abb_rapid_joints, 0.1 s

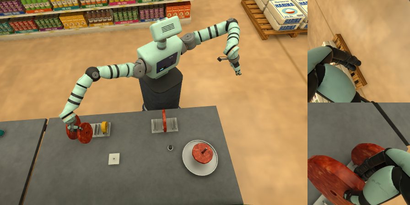R joints 37 123 -89 64 -65 71 -136, 151 -782 1011, 21 35 -91, -47 -78 -41, 16, tips 13 24 104, 19 53 105, 5 52 106. L joints 105 86 -78 117 125 -122 74, 437 342 1137, -28 53 -80, -93 6 36, 75, tips 13 4 104, 20 -83 106, 5 -83 105. Torso joints 254. Base. Camera 822 -526 2051, -46 23 -86, 55 83 -6
T_ROB_R: MoveAbsJ [36.8,123.3,-88.6,63.6,-65.0,70.6,-135.8], vmax, fine, tool0;
T_ROB_R: g_MoveTo 15.5;
T_ROB_R: Set_thumb [13.3,24.4,104.2];
T_ROB_R: Set_index [19.2,52.8,105.4];
T_ROB_R: Set_middle [5.2,52.2,105.7];
T_ROB_L: MoveAbsJ [105.3,86.3,-78.4,116.7,124.5,-122.5,73.5], vmax, fine, tool0;
T_ROB_L: g_MoveTo 74.7;
T_ROB_L: Set_thumb [12.9,4.2,104.5];
T_ROB_L: Set_index [19.5,-83.1,105.6];
T_ROB_L: Set_middle [5.5,-83.0,105.3];
Set_torso [253.9];
Set_base [0.0,0.0,0.0];

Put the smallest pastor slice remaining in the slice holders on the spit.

T_ROB_R: MoveAbsJ [37.1,118.3,-80.1,55.1,-68.9,83.2,-140.1], vmax, fine, tool0;
T_ROB_R: g_MoveTo 0.5;
T_ROB_R: Set_thumb [13.3,43.4,98.2];
T_ROB_R: Set_index [18.0,42.9,102.2];
T_ROB_R: Set_middle [4.6,41.7,101.1];
T_ROB_L: MoveAbsJ [105.3,86.6,-78.3,116.8,124.5,-122.4,73.4], vmax, fine, tool0;
T_ROB_L: Set_thumb [12.4,5.2,104.6];
T_ROB_L: Set_middle [5.5,-82.9,105.3];
